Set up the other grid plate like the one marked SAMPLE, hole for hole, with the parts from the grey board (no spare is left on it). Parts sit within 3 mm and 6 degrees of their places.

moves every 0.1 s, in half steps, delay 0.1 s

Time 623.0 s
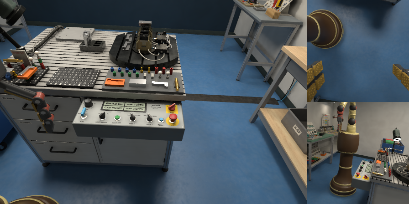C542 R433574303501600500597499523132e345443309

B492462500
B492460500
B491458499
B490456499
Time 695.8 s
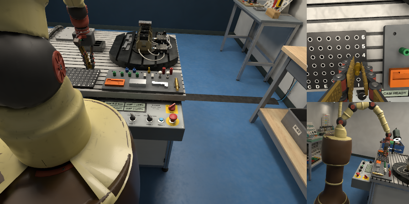C542 R412630463502600500600498499013e425481395

R396498480
R397496483
R399496482
R400498480
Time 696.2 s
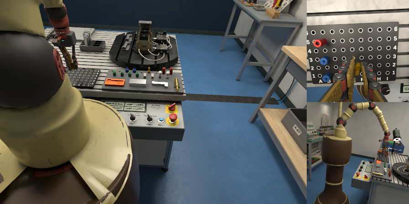C542 R390630459502600501600498499013e413482393

R403500477
R410504477
R434518481
R462532488
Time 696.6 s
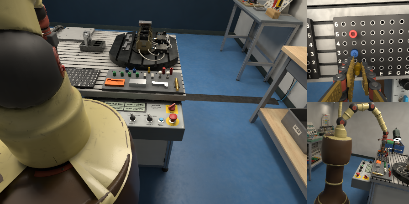C542 R370631455502600500600498499013e402485391

R487540495
R498538499
R503528499
R503518497
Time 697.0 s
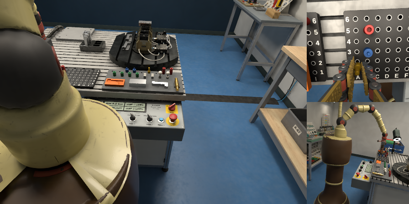C542 R365639454501600500600499499013e398491392

R501504498
hold
hold
hold
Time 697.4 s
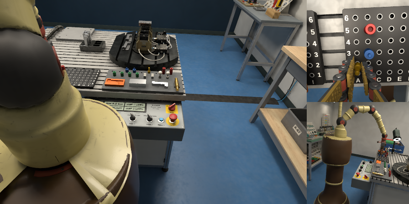C542 R364642454501600500600499499013e398492393

hold
hold
R506496500
hold
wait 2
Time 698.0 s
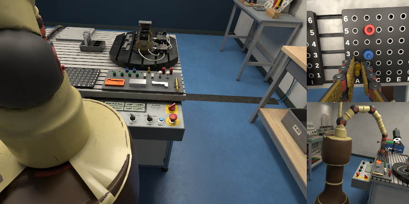C542 R365642454501600500600499499013e398492393

hold
R499496497
R497498497
R499500497
R501502498
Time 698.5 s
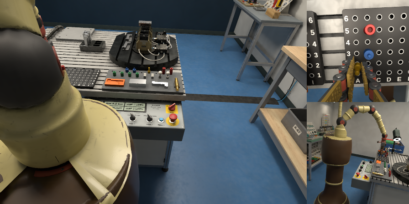C542 R364642454501600500600499499013e398493393

hold
R501500498
R502502496
R502502496
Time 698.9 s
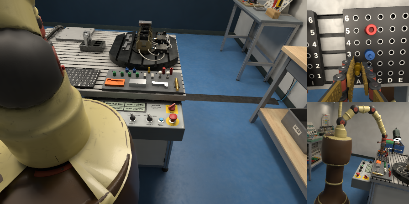C542 R364643454501600500600499499013e397493393

R502502496
R502504496
R502506496
R501508498
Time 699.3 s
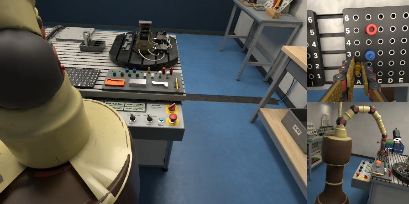C542 R364643454501600501600499499013e397494394

R501504498
R499500497
hold
hold
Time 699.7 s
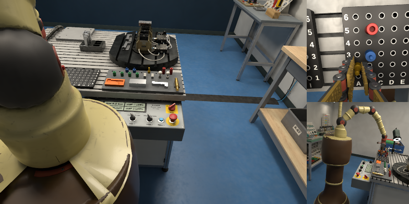C542 R364645454501600500600499499013e397495394

R503496499500500500500
hold
hold
hold
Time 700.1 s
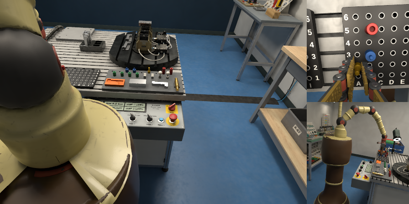C542 R364645454502600500600498499013e397495394

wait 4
R503496499500500500514
R503496499500500500512
hold
R503496497
hold
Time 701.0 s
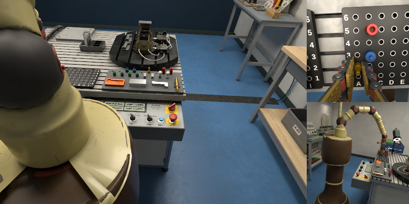C542 R364645454502600500600498499018e397495394

hold
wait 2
R501492498
R499484497
R499468497
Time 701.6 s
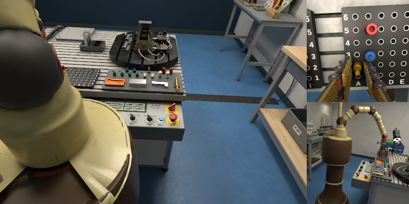C542 R364645454502600500600498499026e397495394

R501456498499500502500
R507444499
R518444499
R546456504
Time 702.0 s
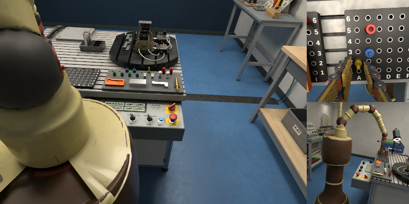C542 R364637454501600500600499499026e398490392

R576478510
R602494516
R613498521
R615496520
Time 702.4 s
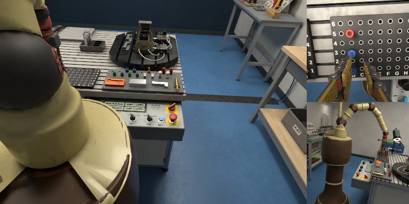C542 R377632456501600500600499499026e406484392

R613494519
R609494520
R609496520
R610496518
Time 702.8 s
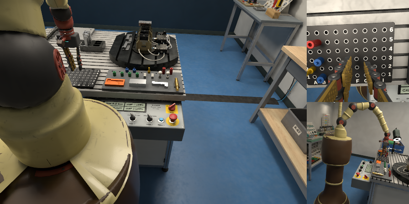C542 R399632461500600500600500499026e419482395

R610496516
R610496516
R610498516
R612498517
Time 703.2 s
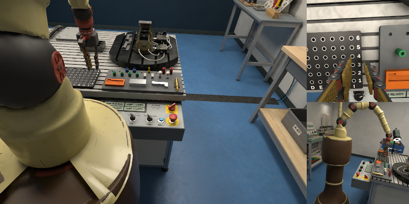C542 R421632465500600500600500499026e431482397

R612498517
R612496518
R609498520
R611496520
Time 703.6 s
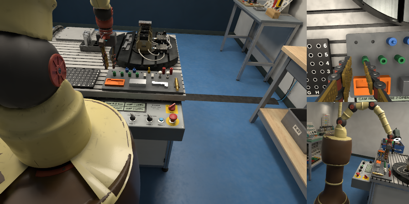C542 R443632468500600500600500499026e443483399

R612494518
R612494518
R608496517
R603496517
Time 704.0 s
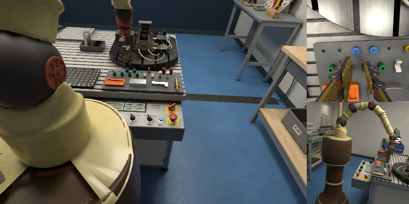C542 R466632473500600500600500499026e455486401

R599496517
R590498514
R578498511
R558500507
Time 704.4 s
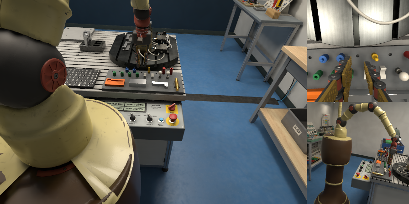C542 R486632477500600500600500499026e466491402

R539504505
R518510499
R503510497
hold
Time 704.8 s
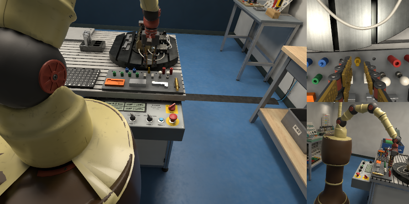C542 R495634479500600500600500499026e471494403

hold
R499496497
hold
hold
hold
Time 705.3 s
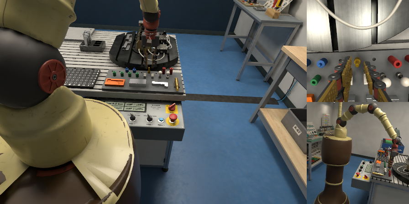C542 R495635478501600500600499499026e471494403

hold
R494496498
R493496497
hold
hold
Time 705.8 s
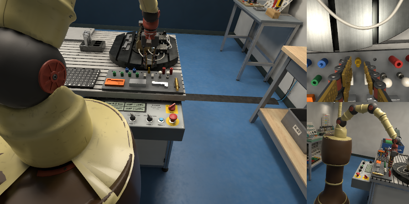C542 R495635478501600500600499499026e471494403

hold
R500498496
R500502496
R500510496
R500516496
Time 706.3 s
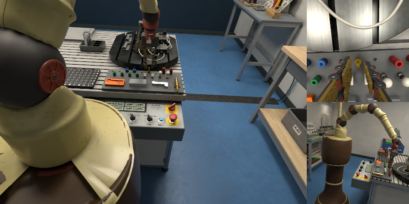C542 R495635478501600500600499499026e471495403

R500524496
R499526497
R498524499
R498518499
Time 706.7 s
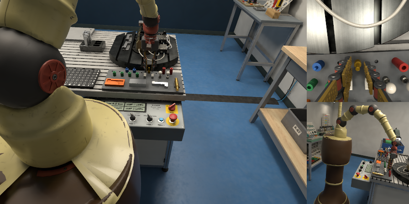C542 R495641478501600500600499499026e471498405

R499512497
R499506497
R499500497
hold
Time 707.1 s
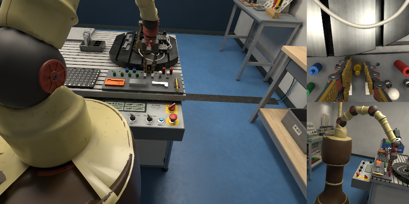C542 R495644478501600500600499499026e472501406

hold
hold
R497496497500498500474
hold
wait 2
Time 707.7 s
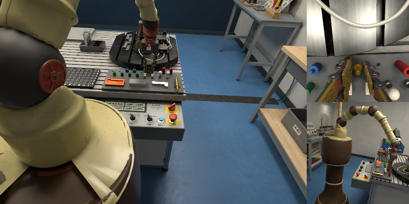C542 R495644478501600500600499500026e472501406

hold
hold
R499496497
hold
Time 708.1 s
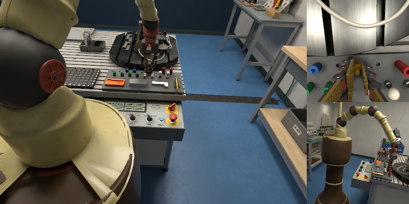C542 R495644478501600500600499500014e472501406

hold
hold
R499490497
R496482498
R496466498
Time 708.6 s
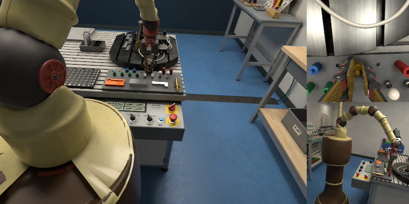C542 R495644478501600500600499500013e472500406

R493454497501500498500
R489442495
R477442493
R449458487
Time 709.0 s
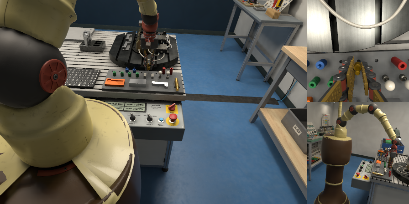C542 R494636478502600500600498500013e470495403

R417480481
R396496474
R390498473
R388498468
